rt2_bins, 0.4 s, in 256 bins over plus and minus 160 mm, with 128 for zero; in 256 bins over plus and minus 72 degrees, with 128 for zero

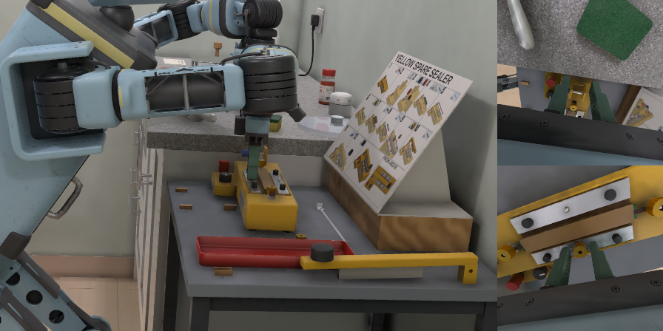R 432 25 86, 0 0 -100, -8 -100 0, 30. L 452 259 187, 0 0 -100, 100 -1 0, 30. Base. Camera 217 -1636 536, 12 96 -25, 99 -10 9

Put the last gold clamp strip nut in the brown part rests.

0 128 128 128 128 128 70 205 128 128 128 128 128 128 185 128 128 128
